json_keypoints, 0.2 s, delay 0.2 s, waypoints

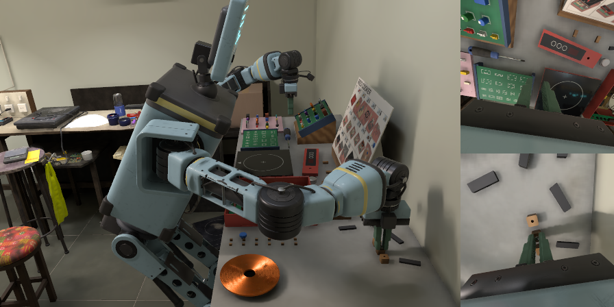R 605 -295 28, 0 -1 -100, 100 1 0, 9. L 409 383 196, 0 0 -100, -1 -100 0, 21. Base. Camera 323 -1150 673, -11 91 -39, 99 9 -7
{"right": {"points": [604.6, -294.0, 148.1, 590.1, -294.9, 28.1, 619.1, -294.8, 28.1]}, "left": {"points": [409.3, 383.7, 315.6, 408.6, 363.0, 195.6, 408.9, 403.7, 195.5]}, "base": [0.0, 0.0, 0.000]}

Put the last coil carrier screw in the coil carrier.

{"right": {"points": [603.5, -293.9, 154.1, 593.4, -294.4, 34.1, 613.4, -294.5, 34.1]}, "left": {"points": [408.9, 383.4, 315.2, 408.6, 362.7, 195.2, 408.9, 403.4, 195.1]}, "base": [-0.6, -0.4, 0.000]}
